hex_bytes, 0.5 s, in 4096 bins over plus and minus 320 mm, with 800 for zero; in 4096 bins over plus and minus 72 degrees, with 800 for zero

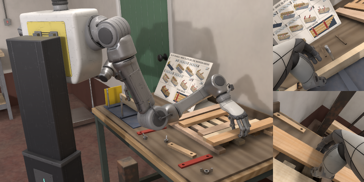R 409 643 1303, 11 99 5, 48 -1 -88, 44, tips 14 20 134, 25 80 135, 7 80 135, -11 80 131. L -59 614 1769, 5 99 -10, -90 0 -43, 46, tips 13 -19 134, 25 -81 136, 6 -82 135, -11 -81 131. Base. Camera 716, -2 31 95, 100 8 0

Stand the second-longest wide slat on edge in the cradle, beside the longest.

7606386BC74996E532B8380080080080080080080080080080080080087E7C46547B880A7BC7628008008008007FA8008007FA8008007F9800800800800
